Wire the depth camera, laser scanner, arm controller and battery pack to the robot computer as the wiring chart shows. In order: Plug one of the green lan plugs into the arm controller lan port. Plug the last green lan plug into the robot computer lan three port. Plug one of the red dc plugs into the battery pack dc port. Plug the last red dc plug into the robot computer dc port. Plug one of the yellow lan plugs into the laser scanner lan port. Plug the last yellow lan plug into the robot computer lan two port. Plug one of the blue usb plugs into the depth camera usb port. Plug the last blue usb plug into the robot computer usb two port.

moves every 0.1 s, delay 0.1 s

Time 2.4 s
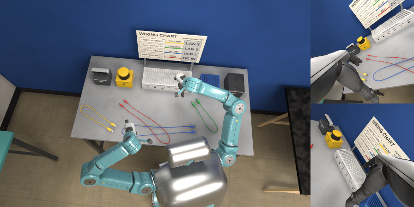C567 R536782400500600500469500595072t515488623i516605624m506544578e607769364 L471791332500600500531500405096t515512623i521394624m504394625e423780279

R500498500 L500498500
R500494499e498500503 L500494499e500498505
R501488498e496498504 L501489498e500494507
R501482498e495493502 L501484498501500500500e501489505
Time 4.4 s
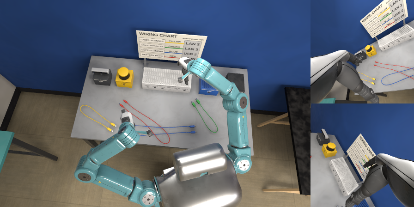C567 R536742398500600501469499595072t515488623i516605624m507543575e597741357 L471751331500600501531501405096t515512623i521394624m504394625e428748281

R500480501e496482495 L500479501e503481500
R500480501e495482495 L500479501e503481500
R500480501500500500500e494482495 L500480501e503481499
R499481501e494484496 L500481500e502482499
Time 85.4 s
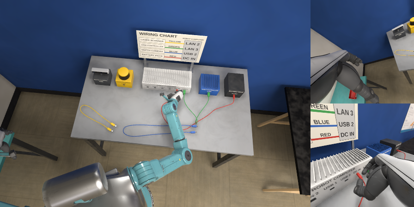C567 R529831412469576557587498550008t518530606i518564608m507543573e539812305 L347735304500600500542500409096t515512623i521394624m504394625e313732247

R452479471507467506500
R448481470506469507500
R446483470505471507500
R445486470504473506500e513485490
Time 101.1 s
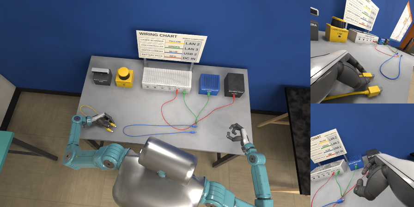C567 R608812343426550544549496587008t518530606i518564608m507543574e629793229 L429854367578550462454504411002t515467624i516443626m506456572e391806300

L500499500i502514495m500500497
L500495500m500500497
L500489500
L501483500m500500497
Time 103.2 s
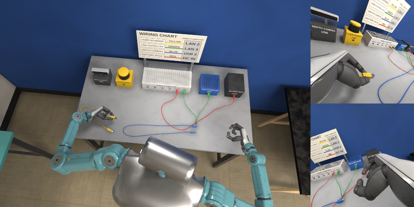C567 R608812343426550544549496587008t518530606i518564608m507543574e629793229 L431837375584550477489475404002t515467624i516443626m507455563e382790293

L508496525480474499500e499497511
L508498525480474498500e500500515
L508501526480474496500e498493521
L508502526481474494500
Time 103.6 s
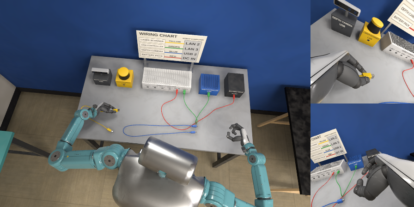C567 R608812343426550544549496587008t518530606i518564608m507543574e629793229 L435835385589546495522449417002t515467624i516443626m507455563e381787297

L508504525481474492500
L508506524482474491500
L507508524483474489500
L507509523484474488500
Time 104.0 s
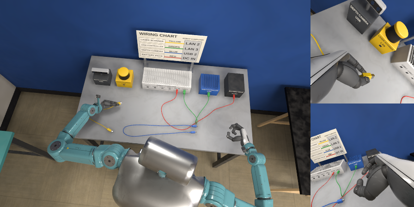C567 R608812343426550544549496587008t518530606i518564608m507543574e629793229 L438836397591538517541426446002t515467624i516443626m507455563e380781309

L507510522485474486500
L507511520487474485500e507472536
L506512519488474484500e513461544
L505513518489474483500t503486496i502513496
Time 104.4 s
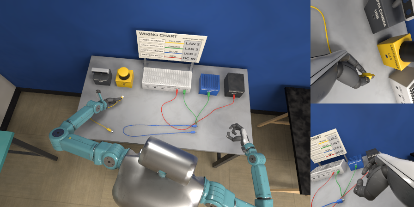C567 R608812343426550544549496587008t518530606i518564608m507543574e629793229 L441840407586526543538410479002t515467624i516443626m507455563e382772322

L504512518491474482500
L504512517493474482500
L504510515495478484500t501487496i503516494
L504508513497482487500e516499522
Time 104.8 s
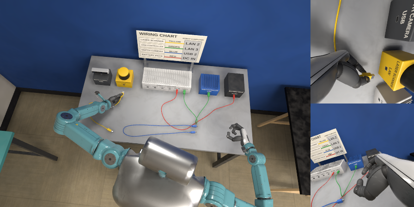C567 R608812343426550544549496587008t518530606i518564608m507543574e629793229 L443844415570513570517401502002t516466624i516442626m507455563e390761339

L502507514498488492500e517496521
L502505516499494496500e522493525
L502503514e520492521
L501502510e515494515
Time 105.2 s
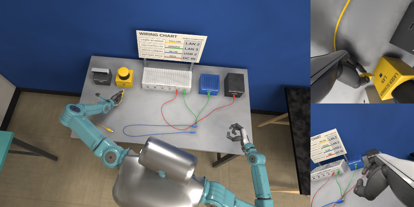C567 R608812343426550544549496587008t518530606i518564608m507543574e629793229 L444847422557507582503400507002t516466624i517443626m507455563e397760348

L500500505
hold
hold
hold
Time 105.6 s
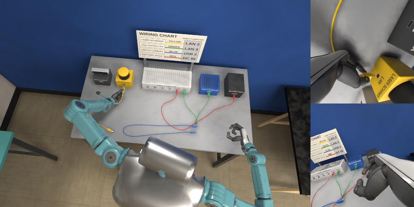C567 R608812343426550544549496587008t518530606i518564608m507543574e629793229 L444847424557507582502400507002t516466624i517443626m507455563e401759352

hold
hold
hold
L500501500
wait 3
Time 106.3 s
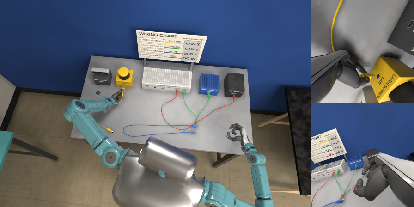C567 R608812343426550544549496587008t518530606i518564608m507543574e629793229 L444847424557507582503400507002t515466624i517443626m507455563e401759352

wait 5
L499500500 B500499500
L497500500 B501497500
L496499500 B501496500
L497499500 B501497500
hold
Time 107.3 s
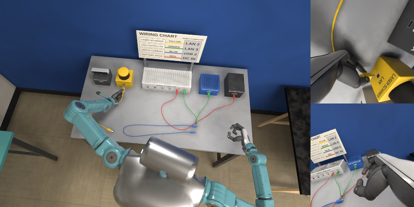C567 R609812343426550544549496587008t518530606i518564608m507543574e630793228 L444847424557507582503400507002t515466624i517443626m507455563e401759351

hold
hold
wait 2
L499500500
L498500500 B501499500
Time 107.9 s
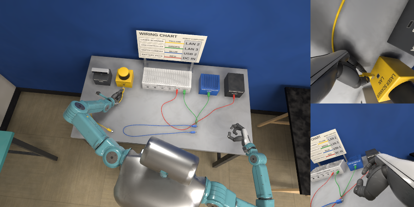C567 R609812343426550544549496587008t518530606i518564608m507543574e631793228 L444847424557507582503400507002t515466624i517443626m507455563e401759350

L498499499 B501497500
L498499499 B501497500
B500498500
L498500500 B500499500
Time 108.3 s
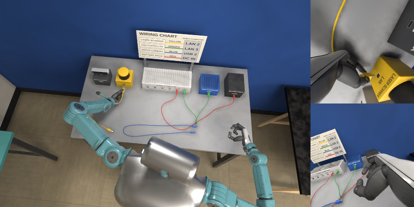C567 R610812343426550544549496587008t518530606i518564608m507543574e632793228 L444847424557507582503400507002t515466624i517443626m507455563e400760349

hold
hold
hold
hold
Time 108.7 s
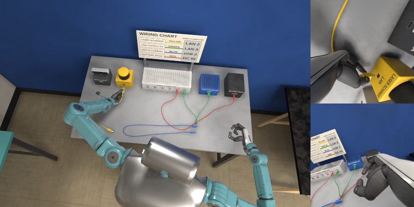C567 R611812343426550544549496587008t518530606i518564608m507543574e632793228 L444847424557507582503400507002t515466624i517443626m507455563e400760348

L499500499
B500499500
B501498500
L499499500
B500499500
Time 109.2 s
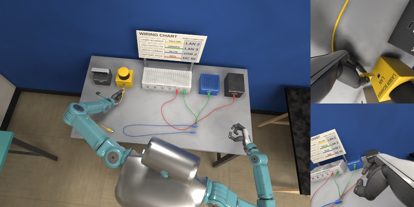C567 R611812343426550544549496587008t518530606i518564608m507543574e632793228 L444847424557507582503400507002t515466624i517443626m507455563e400761348

L498500500
B500499500
hold
hold
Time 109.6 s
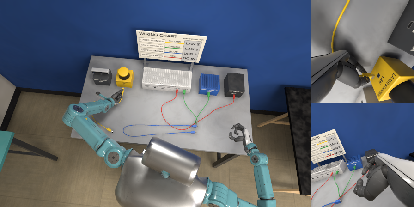C567 R611812343426550544549496587008t518530606i518564608m507543574e633793228 L444847424557507582503400507002t515466624i517443626m507455563e400761347

hold
hold
hold
hold
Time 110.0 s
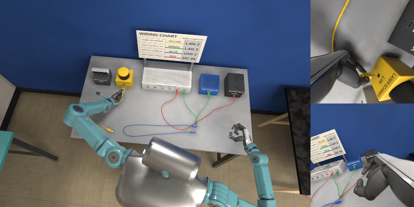C567 R611812343426550544549496587008t518530606i518564608m507543574e633793228 L444847424557507582503400507002t515466624i517443626m507455563e400761347

hold
hold
L499499499 B500499500
hold
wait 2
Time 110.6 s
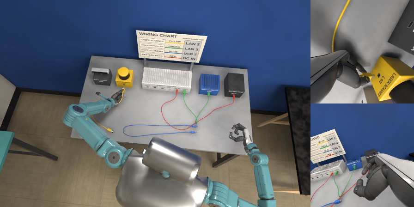C567 R612812343426550544549496587008t518530606i518564608m507543574e633793228 L444847423557507582503400507002t515466624i517443626m507455563e400761346

B501499500
hold
hold
hold
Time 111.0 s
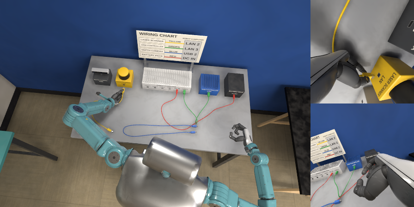C567 R612812343426550544549496587008t518530606i518564608m507543574e633793228 L445847423557507582503400507002t515466624i517443626m507455563e400761347

L499500500
hold
hold
hold
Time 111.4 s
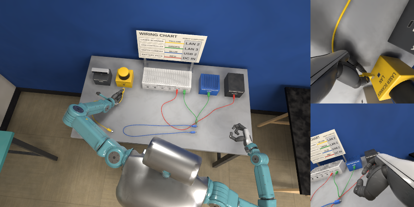C567 R612812343426550544549496587008t518530606i518564608m507543574e633793228 L444847423557507582503400507002t515466624i517443626m507455563e400761347

hold
hold
L499499499 B500499500
hold
L499500500 B501498500
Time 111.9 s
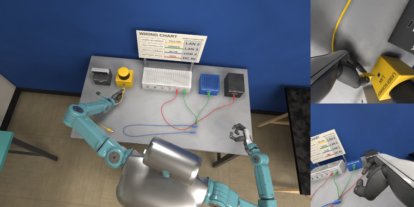C567 R612812343426550544549496587008t518530606i518564608m507543574e633793228 L444846423557507582503400507002t515466624i517443626m507455563e400761346

hold
hold
hold
L499500499
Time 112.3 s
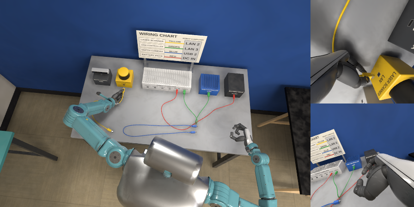C567 R613812343426550544549496587008t518530606i518564608m507543574e634793228 L445846423557507582503400507002t515466624i517443626m507455563e400762346

hold
hold
hold
hold
L499495495
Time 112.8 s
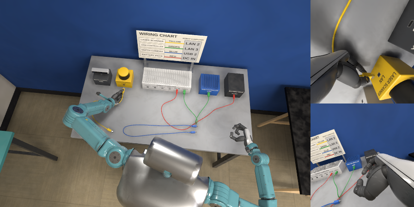C567 R613812343426550544549496587008t518530606i518564608m507543574e634793228 L445846423557507582503400507002t515466624i517443626m507455563e400762346

L499490490
L498485485
L498482483
Re500500499 L500481481e489485483
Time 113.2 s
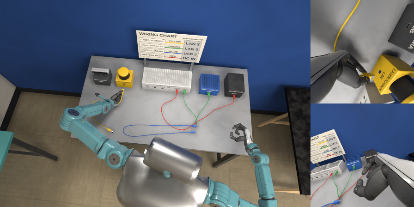C567 R613812343426550544549496587008t518530606i518564608m507543574e634793228 L444842419557507582503400507002t515466624i517443626m507455563e396760341

L500481480
L499481481
L498484484
L498487487
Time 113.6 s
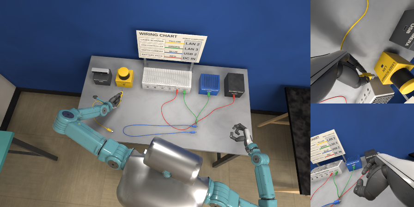C567 R613812343426550544549496587008t518530606i518564608m507543574e634793228 L443834411557507582503400507002t515466624i517443626m507455563e393751335

L499493492
L500497497
hold
hold
hold
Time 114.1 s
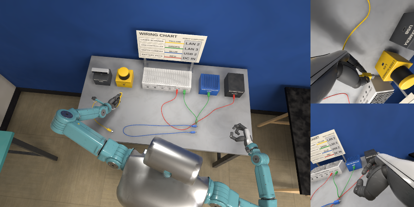C567 R613812343426550544549496587008t518530606i518564608m507543574e634793228 L443831408557507582503400507002t515466624i517443626m507455563e393746334

hold
L500499500
hold
hold
L501500500
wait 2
